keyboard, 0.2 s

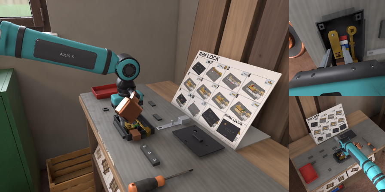R -64 426 701, 0 100 0, 90 0 43, 33. Camera 478, 0 41 91, 100 0 0

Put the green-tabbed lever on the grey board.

> d1 x6
